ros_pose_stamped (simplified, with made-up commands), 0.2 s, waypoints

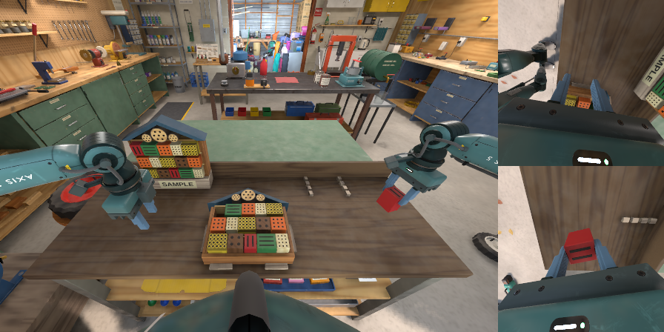R 473 -452 173, 1 -1 -100, 96 27 0, 47. L 380 267 190, 1 -1 -100, 100 0 1, 39. Base. Head 0 40. Camera 114 1 586, 77 0 -64, 0 -100 0
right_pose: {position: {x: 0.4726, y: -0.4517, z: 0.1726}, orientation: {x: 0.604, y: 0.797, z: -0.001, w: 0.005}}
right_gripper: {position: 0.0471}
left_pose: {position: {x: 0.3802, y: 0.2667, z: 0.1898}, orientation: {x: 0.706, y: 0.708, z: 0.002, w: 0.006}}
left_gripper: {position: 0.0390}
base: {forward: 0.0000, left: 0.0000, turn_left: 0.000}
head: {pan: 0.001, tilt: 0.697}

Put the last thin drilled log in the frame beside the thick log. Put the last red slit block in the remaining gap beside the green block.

right_pose: {position: {x: 0.4746, y: -0.3968, z: 0.1716}, orientation: {x: 0.614, y: 0.789, z: 0.002, w: 0.002}}
right_gripper: {position: 0.0378}
left_pose: {position: {x: 0.3770, y: 0.2716, z: 0.1899}, orientation: {x: 0.706, y: 0.708, z: 0.001, w: 0.003}}
base: {forward: 0.0000, left: -0.0001, turn_left: 0.000}
